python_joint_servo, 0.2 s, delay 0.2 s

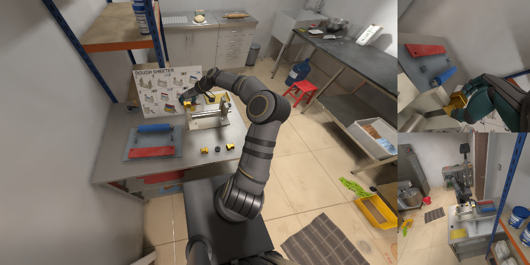R joints 35 42 46 82 21 53 -104, 564 102 195, 26 14 -96, 2 99 15, 34, tips 12 16 104, 17 63 105, 4 63 105. Torso joints 582. Base. Head -11 55. Camera 11 145 704, 56 -11 -82, -19 -98 0
arm.servo_j([0.609, 0.726, 0.806, 1.428, 0.362, 0.928, -1.822])
arm.gripper.move(0.034)
arm.move_thumb(0.012, 0.016, 0.104)
arm.move_index(0.017, 0.063, 0.105)
arm.move_middle(0.004, 0.063, 0.105)
torso.move(0.582)
base.move(0.000, 0.000, 0.000)
head.move(-0.190, 0.961)

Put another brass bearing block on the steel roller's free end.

arm.servo_j([0.514, 0.683, 0.737, 1.423, 0.265, 0.910, -1.736])
arm.gripper.move(0.019)
arm.move_thumb(0.016, 0.050, 0.091)
arm.move_index(0.017, 0.040, 0.099)
arm.move_middle(0.004, 0.050, 0.101)
